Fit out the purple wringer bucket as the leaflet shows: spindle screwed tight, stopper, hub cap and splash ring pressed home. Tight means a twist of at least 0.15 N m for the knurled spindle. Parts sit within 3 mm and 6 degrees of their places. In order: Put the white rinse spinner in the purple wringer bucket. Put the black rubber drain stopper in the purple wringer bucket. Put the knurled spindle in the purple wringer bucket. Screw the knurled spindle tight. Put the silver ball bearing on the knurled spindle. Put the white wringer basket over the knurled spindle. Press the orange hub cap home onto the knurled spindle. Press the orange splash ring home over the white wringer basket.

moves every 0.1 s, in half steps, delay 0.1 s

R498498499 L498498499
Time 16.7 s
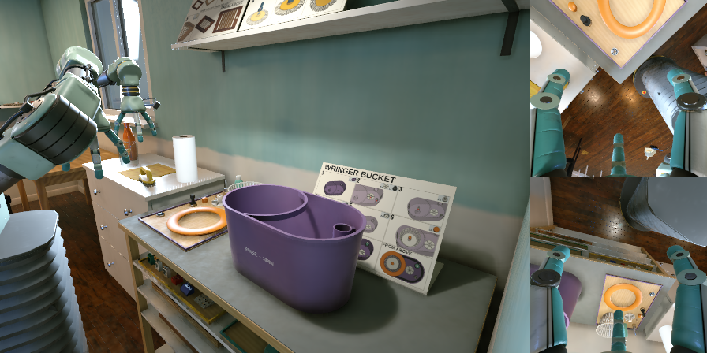C517 R394551436500600500450500587142t500418647i571541647m429541647e414519375 L379547536500600500550500413142t500582647i571459647m429459647e312509537

R498494499 L498494499
R498484499e501488502 L498484499e506488498
R498468499e501472502 L498468499e506472498
R498452499e501456502 L497450497e508456498
R498436499e498442501 L497436497e509444493
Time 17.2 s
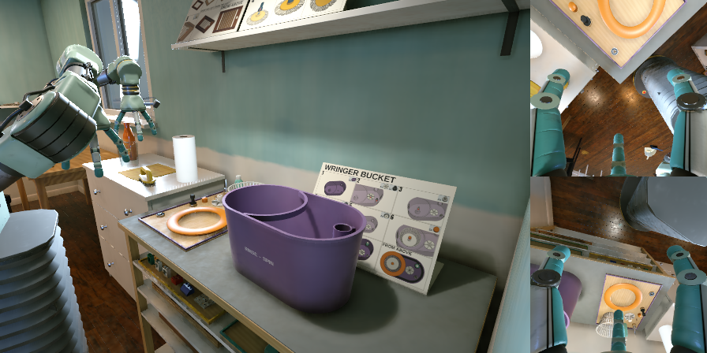C517 R394549436500600500450500587142t500418647i571541647m429541647e413517375 L379545536500600500550500413142t500582647i571459647m429459647e312508536

R498432499e498438501 L499432496e509440493
R499432496e498436501 L499432498e509438493
R499436496e500440500 L499436498e508440498
R499436498e500440500 L498434499e508440498
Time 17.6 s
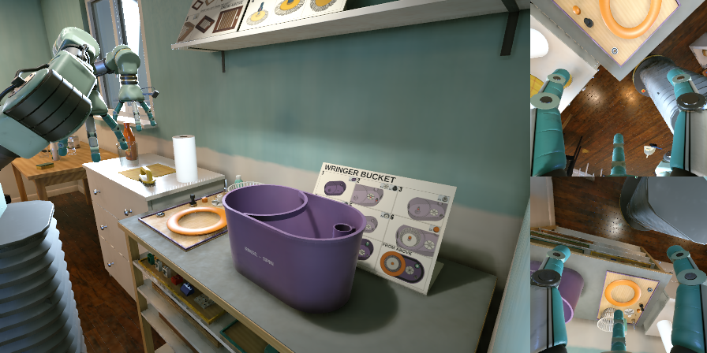C517 R393539436500600500450500587142t500418647i571541647m429541647e413508375 L379536536500600500550500413142t500582647i571459647m429459647e312499536

R498438499e501442502 L498436499e506442498
R498438499e501442502 L498438499e506444498
R498442499e502444501 L498442499e506444500
R498440499e501442502 L498440499e506442500
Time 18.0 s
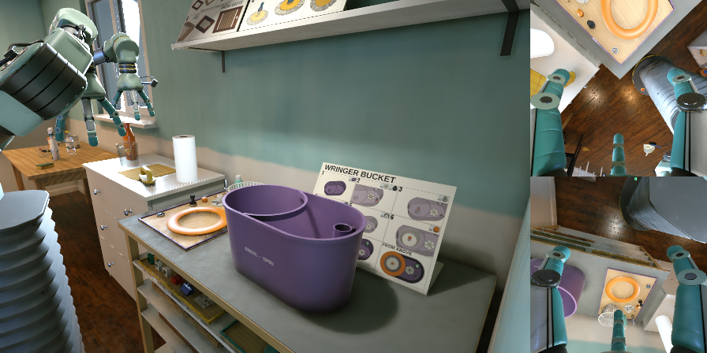C517 R394530436500600500450500587142t500418647i571541647m429541647e413498375 L379526536500600500550500413142t500582647i571459647m429459647e312490536

R498440499e502442501 L497440497e506442500
R498438499e502442501 L497438497e506442500
R498444499e505446503 L497444497e507446502
R498456499e507458502 L498456499e506456507
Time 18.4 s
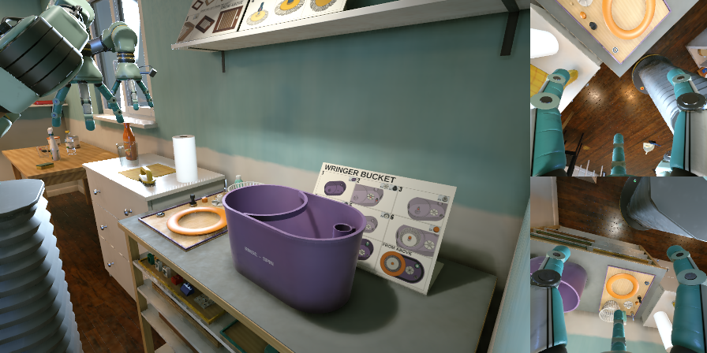C517 R394521436500600500450500587142t500418647i571541647m429541647e413489375 L379517536500600500550500413142t500582647i571459647m429459647e312480536

hold
hold
hold
hold
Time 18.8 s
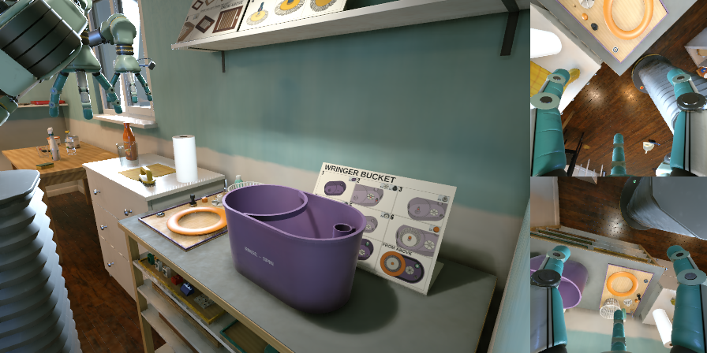C517 R393516436500600500450500587142t500418647i571541647m429541647e414484375 L379512536500600500550500413142t500582647i571459647m429459647e312475537

R497494497
L497494497
hold
hold
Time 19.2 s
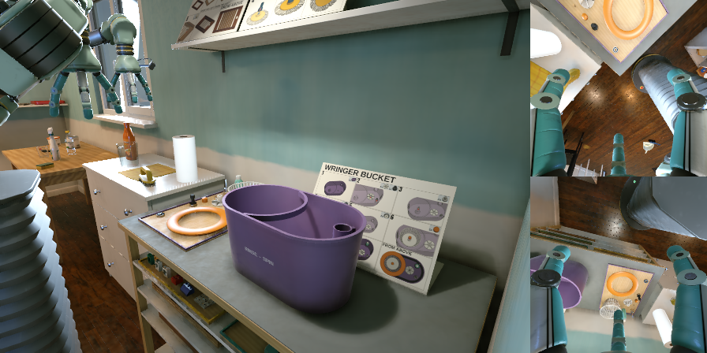C517 R394516436500600500450500587142t500418647i571541647m429541647e414484375 L379512536500600500550500413142t500582647i571459647m429459647e311475537

B504497498
B511490494
B519483489
L512500492 B527476484
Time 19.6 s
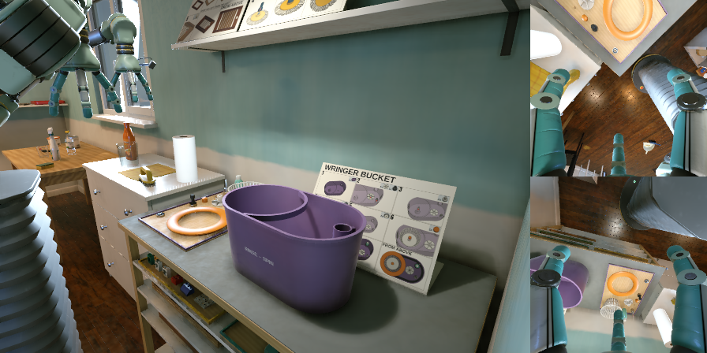C517 R394515436500600500451501587142t500418647i571541647m429541647e416484374 L380512535500600500549499413142t500582647i571459647m429459647e315475536

B534469480
B540463477
B545459474
B549455472
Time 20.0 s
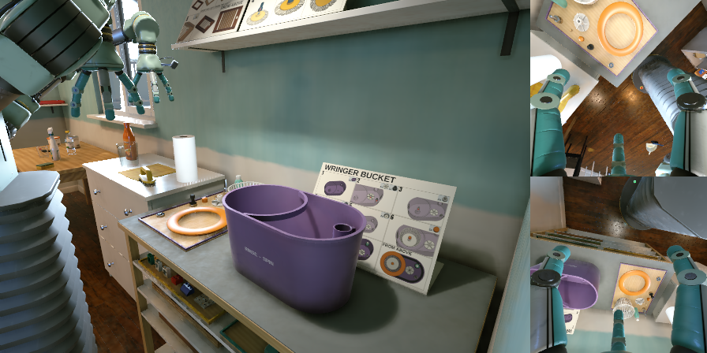C517 R414516426500600500456500590142t500418647i571541647m429541647e430484363 L406513526500600500545500411142t500582647i571459647m429459647e339475531

B551453470
B552452469
B552452469
B551453471
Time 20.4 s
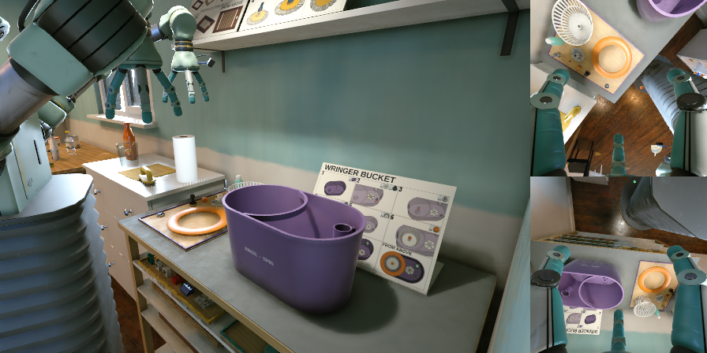C517 R441516410500600500463500593142t500418647i571541647m429541647e452484346 L441512511500600500537500407142t500582647i571459647m429459647e375475521

R497498497 B548455472
B544459474
B540464477
B534470480
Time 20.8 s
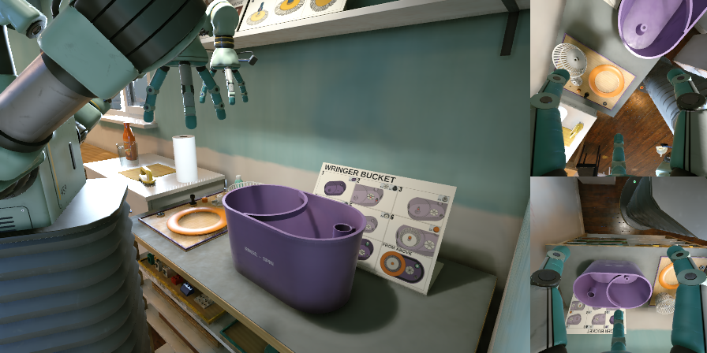C517 R467516392499600500471500596142t500418647i571541647m429541647e472484328 L475512492499600500529500404142t500582647i571459647m429459647e409475508

B527476484
B518483489
B510490494
hold
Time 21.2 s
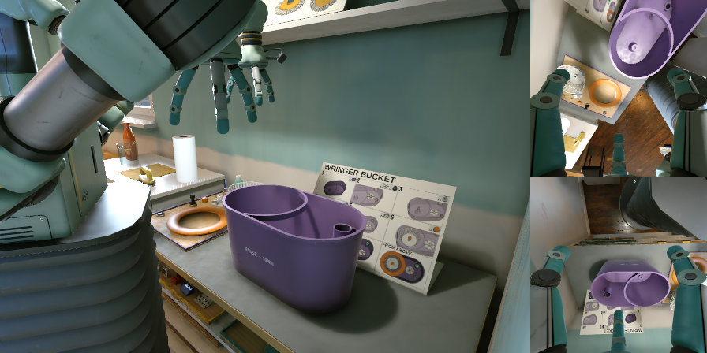C517 R481516380499600500476500597142t500418647i571541647m429541647e483483316 L494512480499600500525500403142t500582647i571459647m429459647e428475500

hold
hold
hold
hold
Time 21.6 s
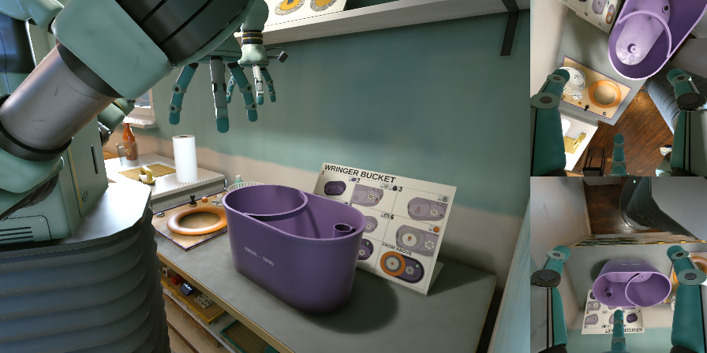C517 R480515380500600500476500597142t500418647i571541647m429541647e484483315 L494512479500600500525500403142t500582647i571459647m429459647e429475499

hold
hold
hold
hold
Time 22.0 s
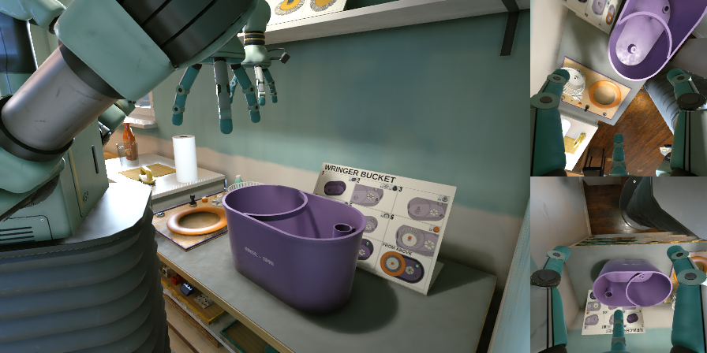C517 R482516380500600500476500597142t500418647i571541647m429541647e484484315 L495512479499600500524500403142t500582647i571459647m429459647e430475498

hold
hold
hold
hold
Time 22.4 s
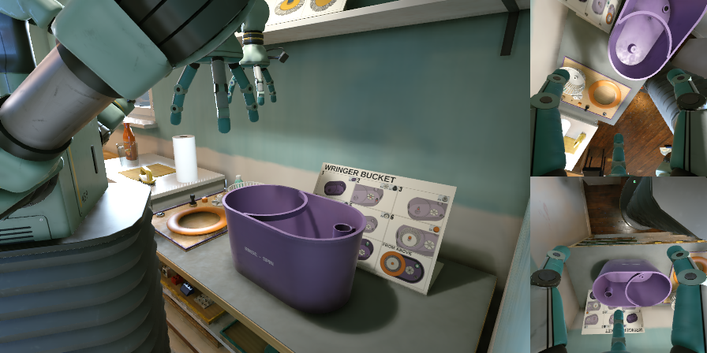C517 R481516380500600500476500597142t500418647i571541647m429541647e484484315 L494512479500600500525500403142t500582647i571459647m429459647e430475499

hold
L477504508502498499500t500492500i493504500m507504500
L458514522t500488500i489506500m511506500
L431530542501496498500t500489500i490506500m510506500
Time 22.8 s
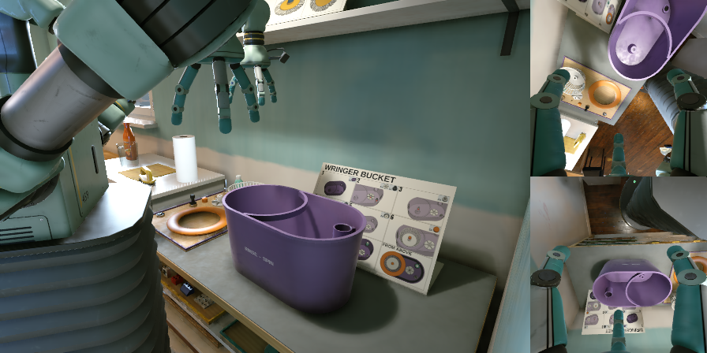C517 R482516380500600500476500597142t500418647i571541647m429541647e484484315 L494512479500600500525500403142t500580647i569460647m431460647e430475499

L415544559501496498500t500491500i491505500m509505500
L404556574t500494500i490506500m510506500
L403562583502496499500t500495500i490506500m510506500
L409568592t500495500i491506500m509505500
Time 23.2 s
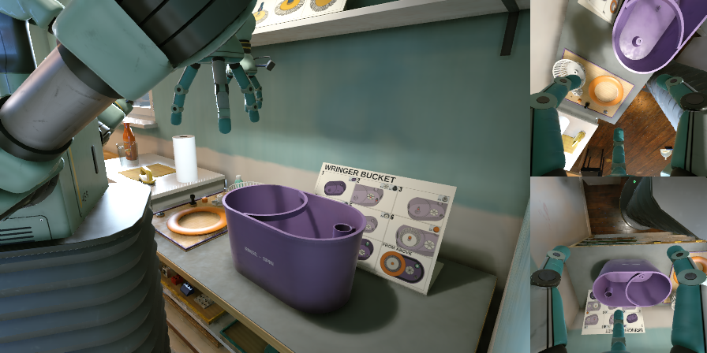C517 R481516380500600500476500597142t500418647i571541647m429541647e484484315 L483518487501600501526501404114t500566647i556468647m444468647e419479510

L415570596502496501500t500493500i490506500m510506500
L425574602t500492500i490506500m510506500
L431578604t500492500i490505500m510506500
L439582608502498499500t500492500i490506500m510506500
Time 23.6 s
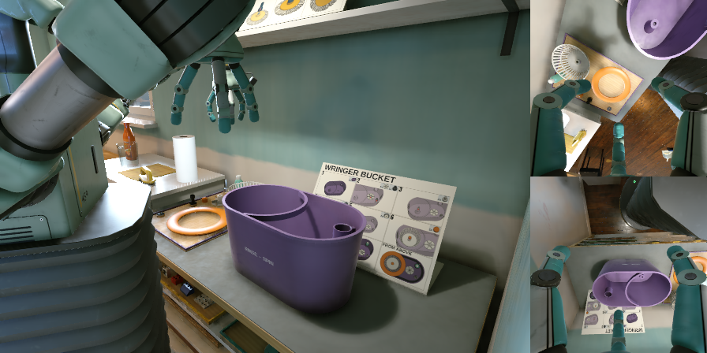C517 R481516380500600500476500597142t500418647i571541647m429541647e484484315 L470529502501600502528502404091t500558647i544475647m456475647e405488522

L444584613502498499500t500491500i489506500m510506500
L449586614502498499500t500491500i489506500m511506500
L454588612502498499500t500489500i494503500m509505500
L458590611502498499500t500488500i495503500m505503500
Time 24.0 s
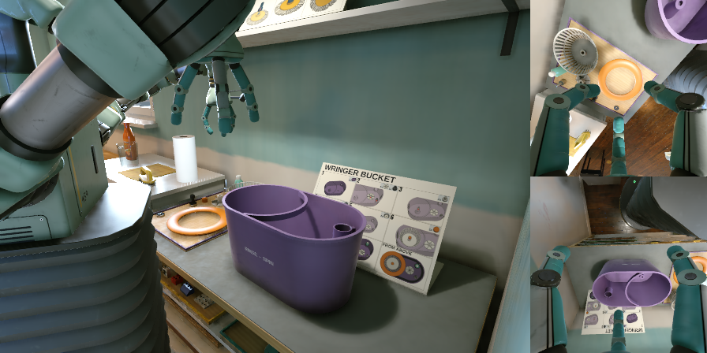C517 R481516380500600500476500597142t500418647i571541647m429541647e484484315 L462542520501600502529502404065t500548647i532482647m468482647e393499529

L460594611t500488500i496502500m503502500
L462596608504498499500t500497499i496503499m504503499e466570518
L465598605t500490497i485509495m515508495e473566516
L468600602504496499500t500497499i497502499m503501499
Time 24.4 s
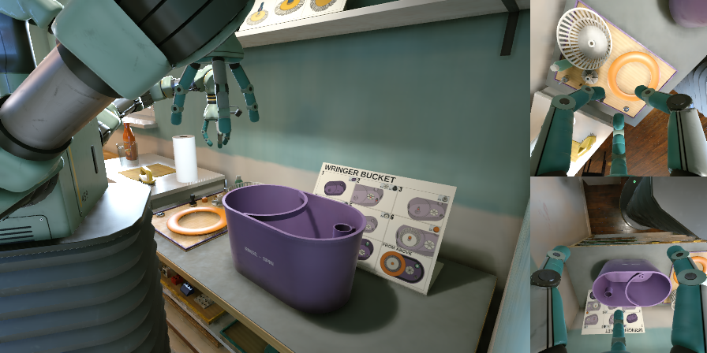C517 R481516380500600500476500597142t500418647i571541647m429541647e484484315 L456557537501600503530502405048t500535647i526485647m474485647e386510533

L472600599t500489498i490506496m510505496
L475606596t500500501i507496502m492496502
L478608593502498499500m493496502
L482614590502498499500
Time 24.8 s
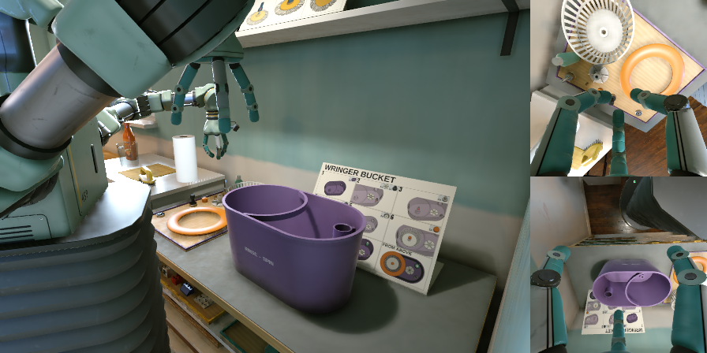C517 R481516380500600500476500597142t500418647i571541647m429541647e484484315 L452573553501600504532503405030t500527645i518490644m482489644e382519535

L484618585504498499500t500501501
L484622577504498499500
L485620566504498499500
L488616553
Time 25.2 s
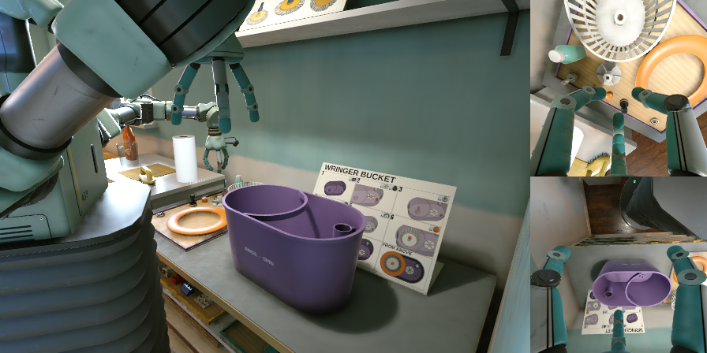C517 R481516380500600500476500597142t500418647i571541647m429541647e484484315 L450591567501600504533504406043t500530647i525486646m474485646e385524535

L490606538503498497500
L490590525
L494570514
L496542507502498499500
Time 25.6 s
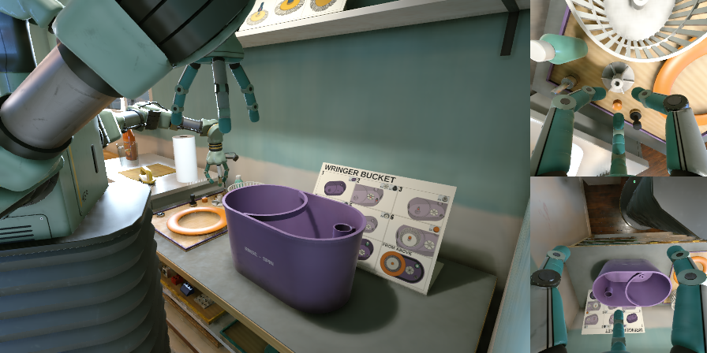C517 R481516380500600500476500597142t500418647i571541647m429541647e484484315 L449609574501600505533504406043t500530647i526485646m474485646e390529535

hold
hold
hold
hold
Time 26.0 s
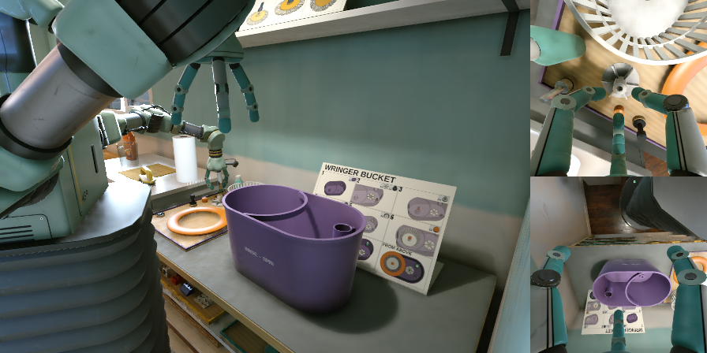C517 R481516380500600500476500597142t500418647i571541647m429541647e484484315 L448614575501600506534505406043t500530647i526485646m474485646e392531535

L499496496
hold
L501504496
L501518496
L503534497
L501548498
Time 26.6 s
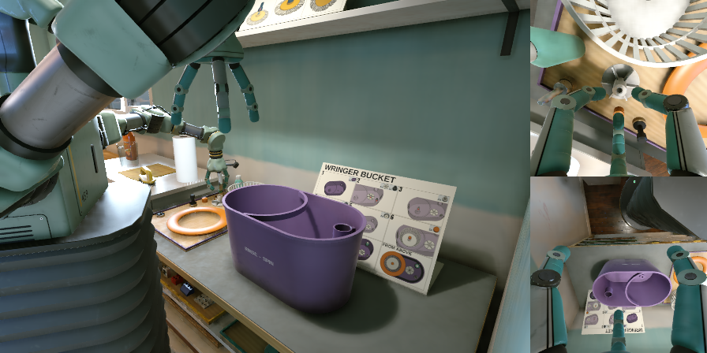C517 R481516380500600500476500597142t500418647i571541647m429541647e484484315 L449616575502600506534505406043t500530647i526485646m474485646e392531535

L501550498
L499546498
L499532498
L499518498
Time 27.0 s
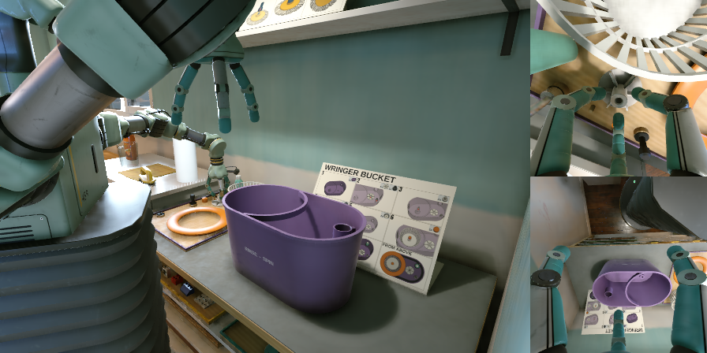C517 R481516380500600500476500597142t500418647i571541647m429541647e484484315 L449624575501600506534505406043t500530647i526485646m474485646e395534534

hold
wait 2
L497496497
hold
Lt500491500i493504500m507504500
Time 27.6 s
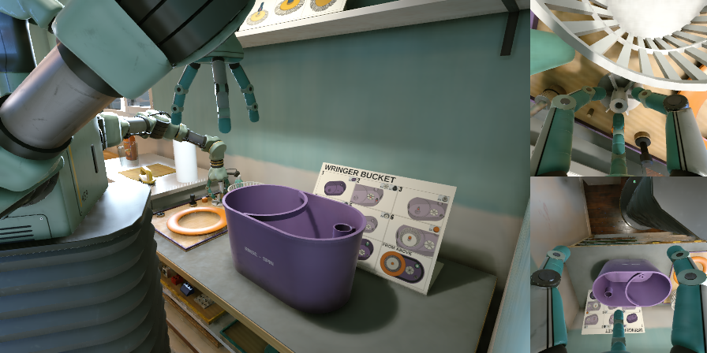C517 R481516380500600500476500597142t500418647i571541647m429541647e484484315 L449626576502600506534505406043t500530647i526485646m474485646e396536534

Lt500488500i490506500m510506500
Lt500496500i498501500m503502500
Lt500495498i494503498m506504498
Lt500497500i497501500m503502500
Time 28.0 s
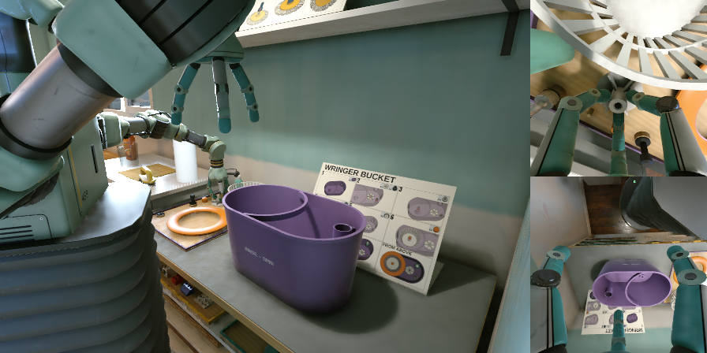C517 R481516380500600500476500597142t500418647i571541647m429541647e484484315 L449626576502600506534505406028t500522647i520489646m481489647e396536534

L499496496t500496499i496502499m504502499
Lt500494498i493504497m507504497
Lt500490495i488507493m512507493
hold
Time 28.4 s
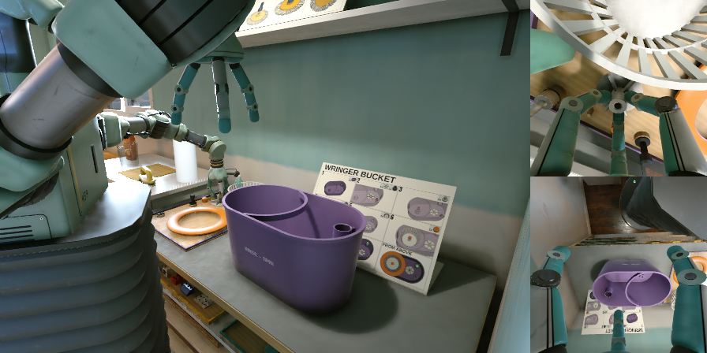C517 R481516380500600500476500597142t500418647i571541647m429541647e484484315 L449626575502600506534505406022t500518646i517490646m484491646e396536534

hold
Lm510506495
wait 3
L497494497
L496492495
hold
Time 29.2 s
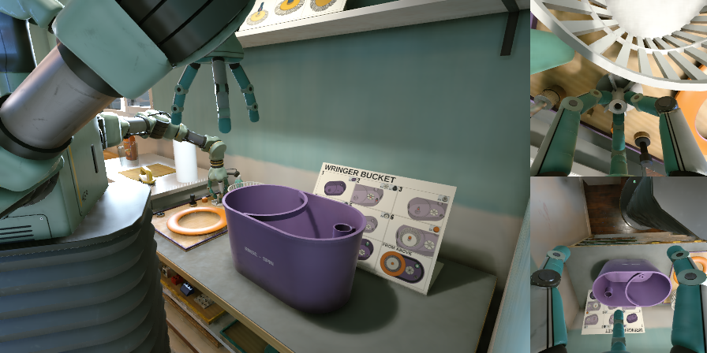C517 R481516380500600500476500597142t500418647i571541647m429541647e484484315 L449626575502600506534505406020t500518645i516490645m484491645e396536534

L496492495
hold
hold
hold
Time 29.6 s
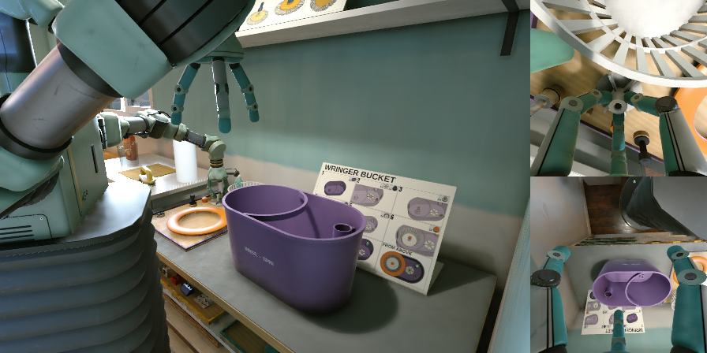C517 R481516380500600500476500597142t500418647i571541647m429541647e484484315 L449625575502600506534505406020t500518645i516491645m484491645e396535534

L499482496
L499466496
L499440496
L501416496e485466504
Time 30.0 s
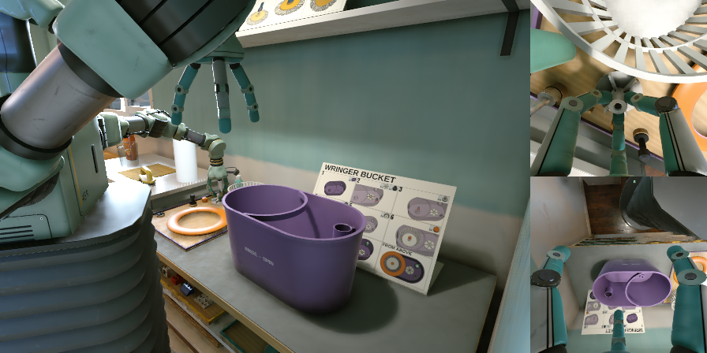C517 R481516380500600500476500597142t500418647i571541647m429541647e484484315 L449623575502600506534505406020t500518645i516491645m484491645e395535535

Re501500504 L501388496e482456503
L503366495500498500500e480454502
L502352493500496500500e477458500
L503346487500492500500
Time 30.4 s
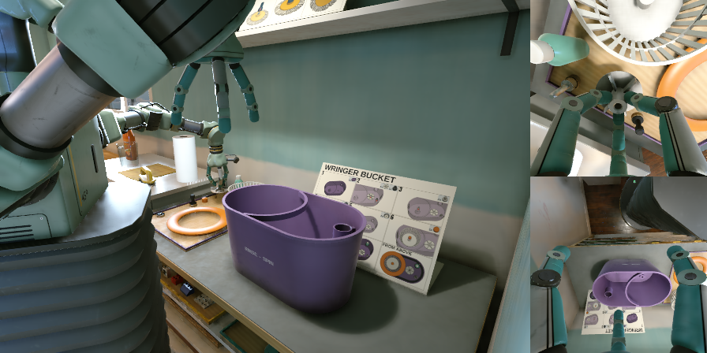C517 R481516380500600500476500597142t500418647i571541647m429541647e484484315 L449607575502600506535505406020t500518645i516491645m484491645e391529535

L508348475500488500500
L516352460500484500500
L528368436500480500500
L542388413501476502500
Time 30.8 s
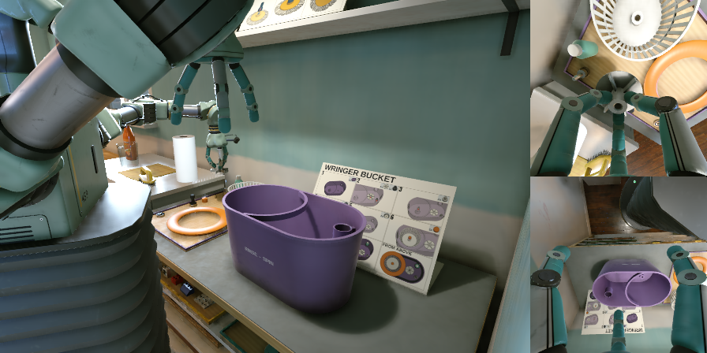C517 R481516380500600500476500597142t500418647i571541647m429541647e484484315 L451584571502600506540505409020t500518645i516491645m484491645e387523535

L553414394501476502500
L560438381499476502500
L565456374498476501500
L567468369498478501500
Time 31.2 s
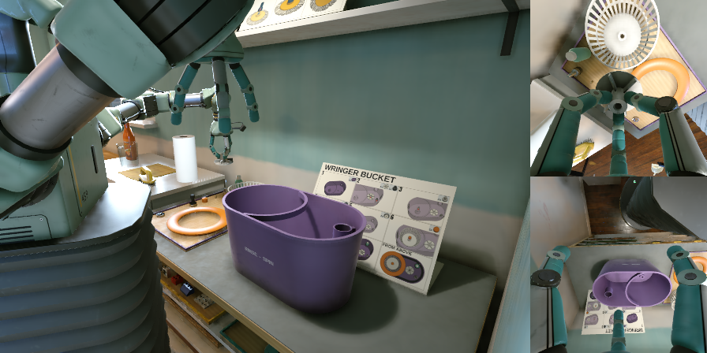C517 R481516380500600500476500597142t500418647i571541647m429541647e484484315 L459572556501600506551505414020t500518645i516491645m484491645e389517534

L570474364500480500500
L570480362500480500500
L570484362500482500500
L568488363500482500500e582474475
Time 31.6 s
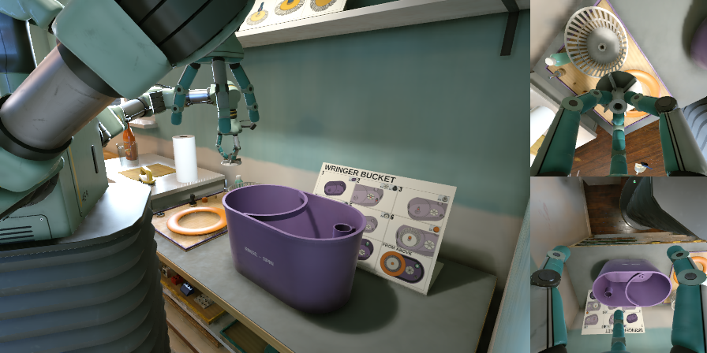C517 R481516380500600500476500597142t500418647i571541647m429541647e484484315 L470568536500600507561505421020t500518645i516491645m484491645e398514533

L569488360499482498500
L571488360499482498500
L571486360498482499500
L570488362498484501500
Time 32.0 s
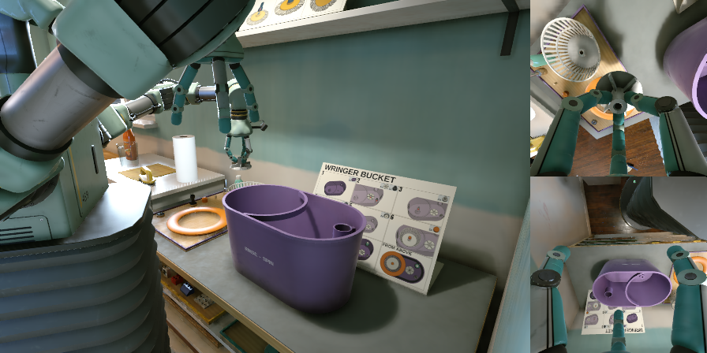C517 R481516380500600500476500597142t500418647i571541647m429541647e484484315 L481567515499600507568505427020t500518645i516491645m484491645e410510529

L572488362498484501500
L572490362500484500500i490506495
L573488359500484500500
L572488357499484498500
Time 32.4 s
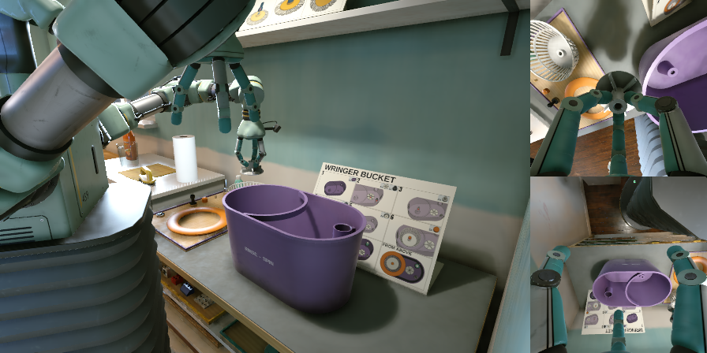C517 R481516380500600500476500597142t500418647i571541647m429541647e484484315 L492565495498600506574505433020t500518645i516491645m484491645e426507521

L570488358499484498500
L572488362499482498500
L570488362499482498500
L570490362500482500500
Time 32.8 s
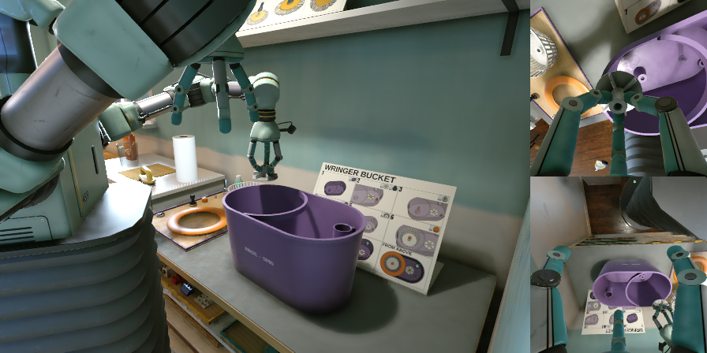C517 R481516380500600500476500597142t500418647i571541647m429541647e484484315 L503564473498600506580505440020t500518645i516491645m484491645e442506509

L572490362500482500500
L574492363500482500500
L573496366499480498500
L571498366499480498500
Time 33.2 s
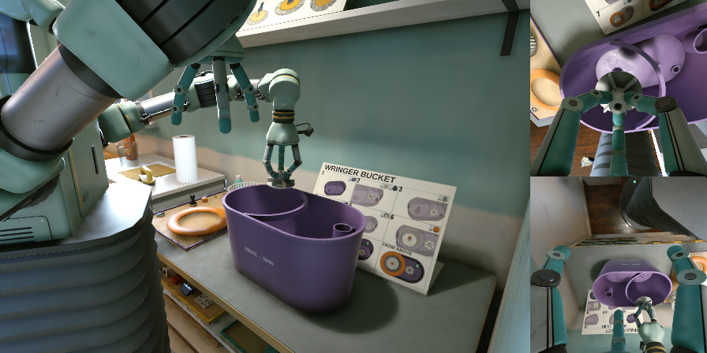C517 R481516380500600500476500597142t500418647i571541647m429541647e484484315 L515563453497600506585506448020t500518645i516491645m484491645e456505492

L571502366499478498500
L569506369499476498500
L562516379499472498500
L550524395499472498500
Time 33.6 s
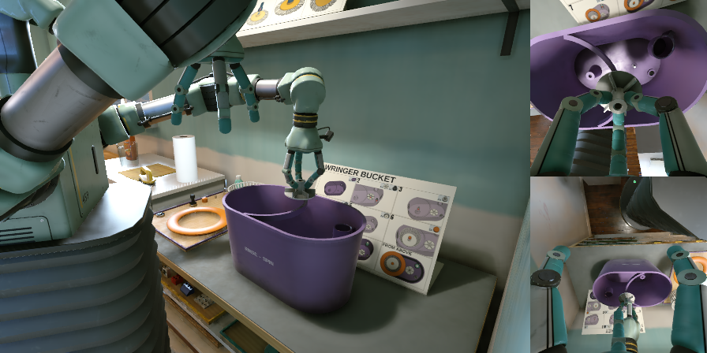C517 R481516379500600500476500597142t500418647i571541647m429541647e484484315 L526564432496600506591506458020t500518645i516491645m484491645e467506470

L533532424499474498500
L518534453499480498500
L506526478499486498500
hold
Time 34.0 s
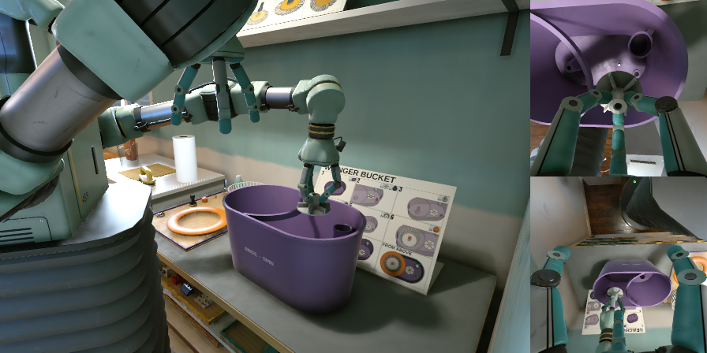C517 R482516379500600500476500597142t500418647i571541647m429541647e484484315 L532569420496600505595505471020t500518645i516491645m484491645e472511452

L498504499
hold
hold
hold
